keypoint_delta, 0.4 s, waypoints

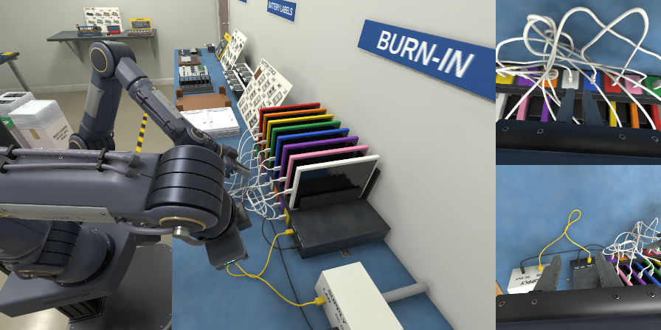R -24 375 234, 15 94 32, -36 -25 90, 50. L 3 516 585, 73 66 18, -24 0 97, 12. Base. Camera 607, 1 64 77, 100 -1 0

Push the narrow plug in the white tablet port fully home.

R500500500500500500500500500 L469472509497502503500501495
